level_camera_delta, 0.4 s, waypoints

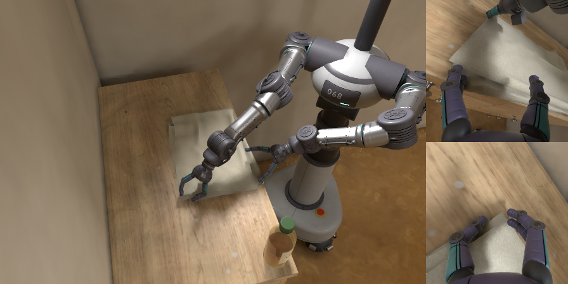R -65 892 517, -54 66 -52, -84 -44 32, 26, tips 0 -19 96, 8 18 97, -8 18 97. L 128 878 613, -86 47 -18, -38 -37 85, 83, tips 0 49 96, 8 -48 97, -8 -46 98. Camera 1790, 0 78 62, 100 0 0

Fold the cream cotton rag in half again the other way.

R503493504502500500504t500496501i500500500m500500500 L500502500501500499500t500500500i500500500m500487494
